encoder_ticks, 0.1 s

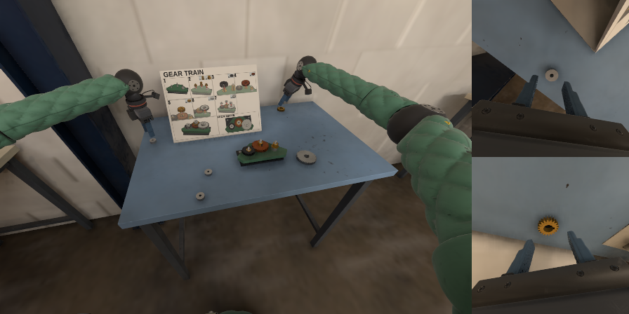R joints 85 29 -79 55 -88 74 152, 1086 -227 59, 22 30 -93, -79 61 0, 61. L joints 82 63 -79 104 86 -94 -4, 763 410 57, 0 0 -100, -71 -71 0, 44. Torso joints 587. Camera 149 6 491, 73 3 -68, 4 -100 0
3010,2376,1146,2672,1042,2888,3778,61,2977,2760,1144,3231,3032,984,2001,44,587

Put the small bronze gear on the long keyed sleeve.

3011,2368,1145,2661,1039,2885,3773,61,2978,2760,1145,3232,3032,983,2002,44,587
